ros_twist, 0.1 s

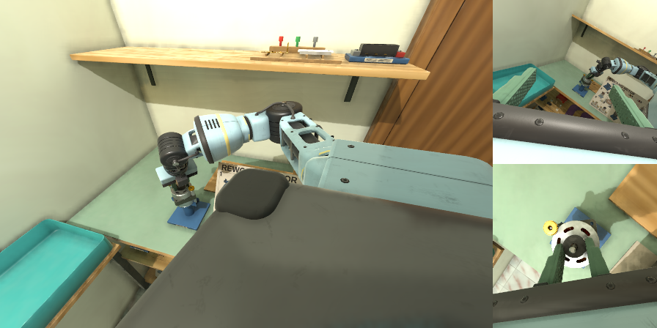R 507 -353 176, 32 -16 -93, -45 -89 0, 32. L 274 349 470, 62 -78 -7, -75 -62 21, 110. Base. Head -61 39. Camera 83 -75 632, 38 -68 -63, -87 -49 0

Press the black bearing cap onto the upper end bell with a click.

right_twist: {linear: {x: 0.003, y: 0.000, z: -0.022}, angular: {x: 0.00, y: 0.00, z: 0.00}}
right_gripper: {position: 0.022}
left_twist: {linear: {x: 0.000, y: 0.000, z: 0.000}, angular: {x: 0.00, y: 0.00, z: 0.00}}
left_gripper: {position: 0.110}
cmd_vel: {linear: {x: 0.000, y: 0.000}, angular: {z: 0.00}}
head: {pan: 0.00, tilt: 0.00}
